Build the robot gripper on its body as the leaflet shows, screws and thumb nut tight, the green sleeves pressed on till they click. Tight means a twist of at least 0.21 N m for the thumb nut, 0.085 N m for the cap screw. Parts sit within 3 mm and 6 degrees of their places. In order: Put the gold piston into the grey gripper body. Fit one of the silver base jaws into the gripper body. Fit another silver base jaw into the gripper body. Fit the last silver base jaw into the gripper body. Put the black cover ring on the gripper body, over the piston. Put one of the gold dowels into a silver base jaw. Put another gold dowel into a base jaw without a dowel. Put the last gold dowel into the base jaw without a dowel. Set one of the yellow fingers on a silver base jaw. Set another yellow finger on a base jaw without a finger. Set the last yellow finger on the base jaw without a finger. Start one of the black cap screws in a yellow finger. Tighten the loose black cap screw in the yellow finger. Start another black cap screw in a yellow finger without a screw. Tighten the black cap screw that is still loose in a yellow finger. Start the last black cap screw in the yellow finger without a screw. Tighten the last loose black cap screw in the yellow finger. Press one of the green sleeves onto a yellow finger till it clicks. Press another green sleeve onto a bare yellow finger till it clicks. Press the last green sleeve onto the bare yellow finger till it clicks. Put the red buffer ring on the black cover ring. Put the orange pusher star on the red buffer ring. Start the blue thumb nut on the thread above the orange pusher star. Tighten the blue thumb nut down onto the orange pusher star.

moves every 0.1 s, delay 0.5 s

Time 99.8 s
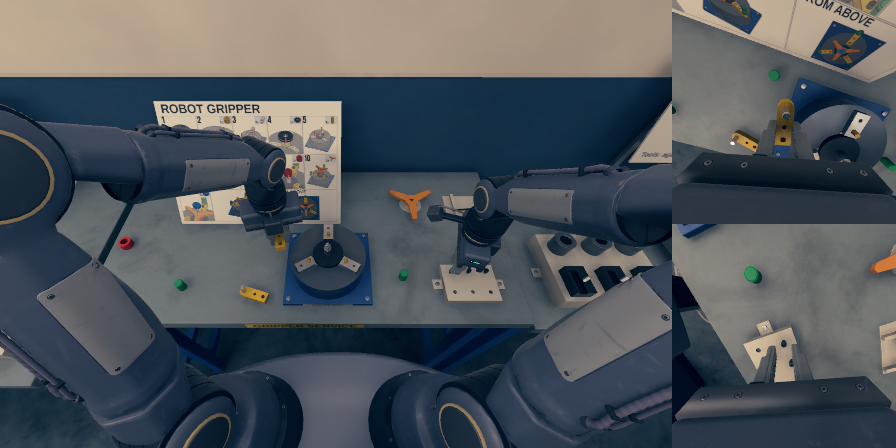C555 R566650328500600500526500597022e572534274 L470641340500600500598500521021e436536284 E500554

L511507503500503500500
L504505501
hold
hold
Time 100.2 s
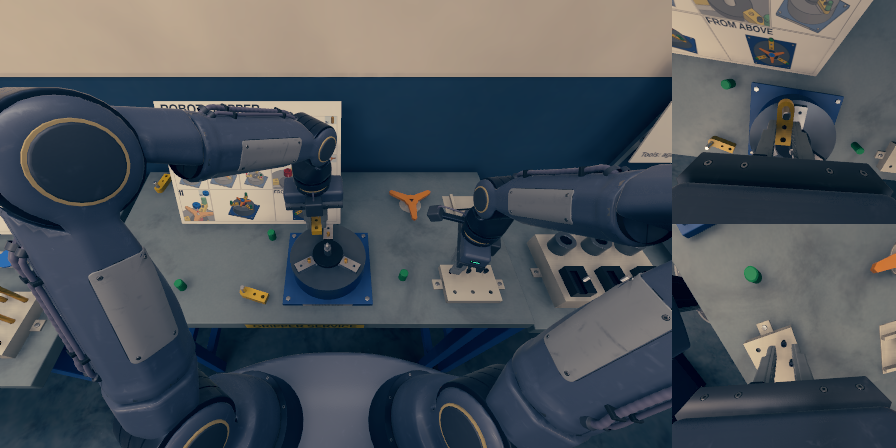C555 R566650328500600500526500597022e572534274 L490636346500600500600500505021e446538292 E500554

hold
hold
hold
L498499499
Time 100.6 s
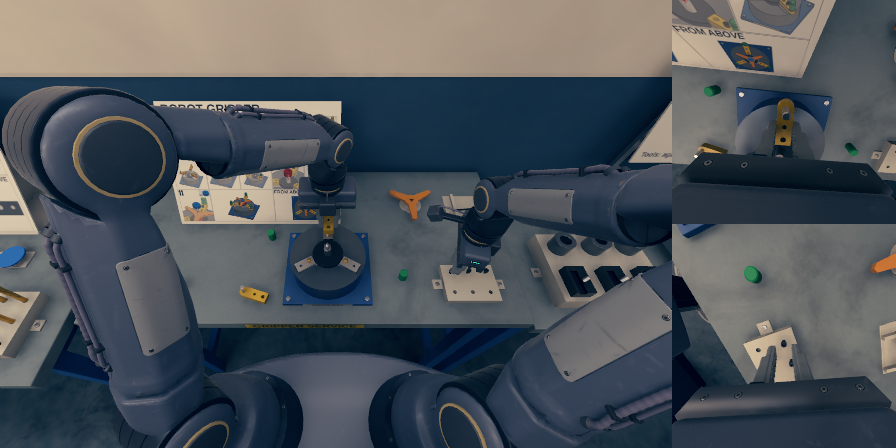C555 R566650328500600500526500597022e572534274 L494639348500600500600500502021e451540296 E500554

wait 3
L500500499
L500502498
L499503498
L499503499500499500500
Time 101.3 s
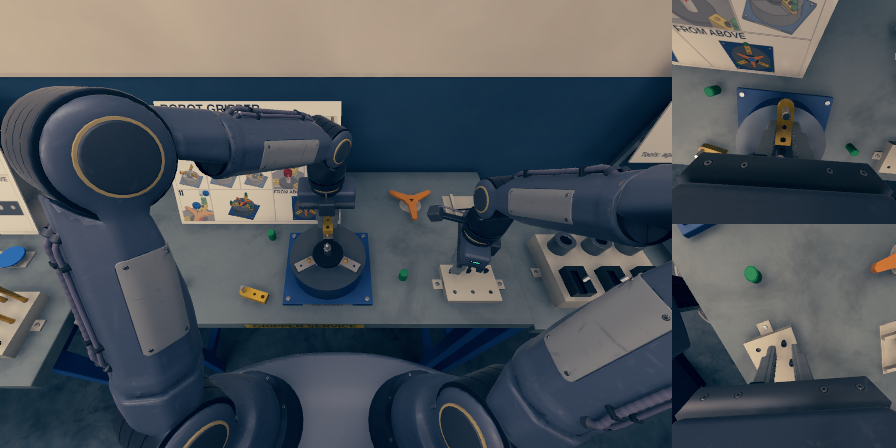C555 R566650328500600500526500597022e572534274 L494639348500600500600500502021e450540296 E500554

L499503499
L500502499
L499502499
L499503499
L499504499
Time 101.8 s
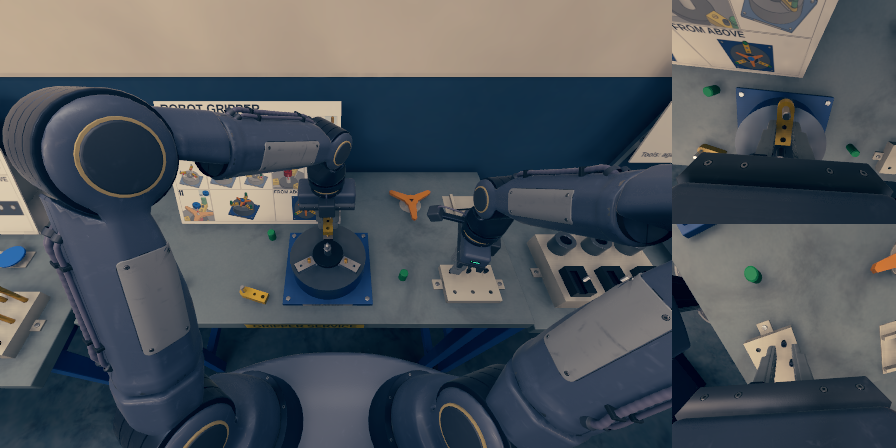C555 R566650328500600500526500597022e572534274 L494639348500600500600500502021e451541296 E500554

L500504499
L500504499
L499502499
hold
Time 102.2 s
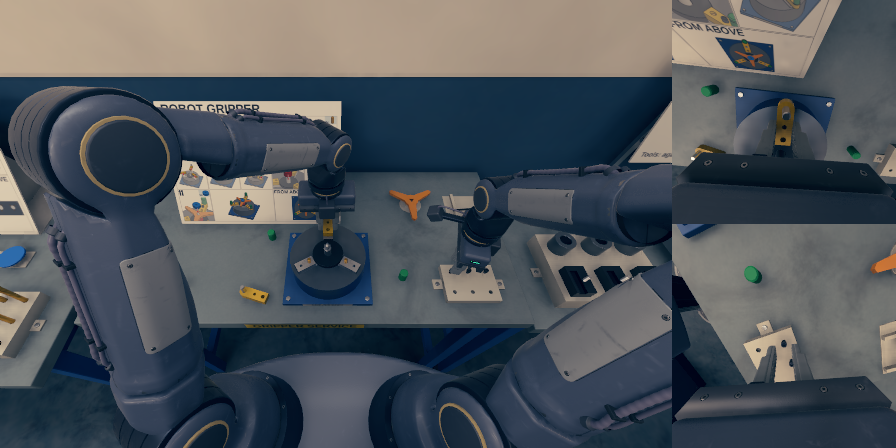C555 R566650328500600500526500597022e572534274 L494641348500600500600500503021e451541297 E500554

hold
hold
hold
L499500499500500500510
